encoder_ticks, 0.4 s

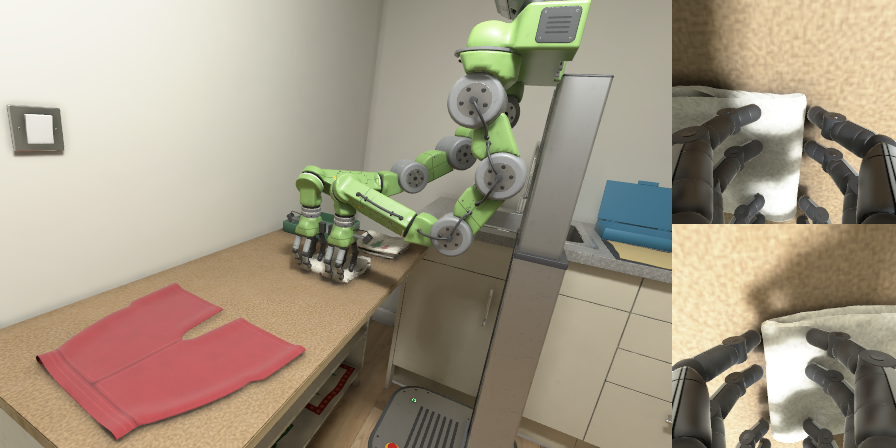R joints -43 40 9 41 137 115 -83, 498 161 39, 0 -10 -100, -6 -99 10, 39, tips 18 -28 147, 18 28 147, -18 28 147, -18 -28 147. L joints -1 -28 42 93 135 136 39, 382 167 38, 0 -10 -99, 5 99 -10, 40, tips 18 28 147, 18 -28 147, -18 -28 147, -18 28 147. Torso joints 750. Base. Camera -35 1065 466, 43 -86 -28, -88 -47 10
1564,2507,2148,2517,3612,3360,1107,39,18,-28,147,18,28,147,-18,28,147,-18,-28,147,2036,1729,2528,3107,3587,3593,2493,40,18,28,147,18,-28,147,-18,-28,147,-18,28,147,750,0,0,2048

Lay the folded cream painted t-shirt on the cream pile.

1563,2526,2125,2496,3624,3331,1125,39,18,-28,147,18,27,147,-18,28,147,-18,-28,147,2036,1734,2514,3105,3600,3574,2505,40,18,28,147,18,-28,147,-18,-27,147,-18,28,147,750,0,0,2048
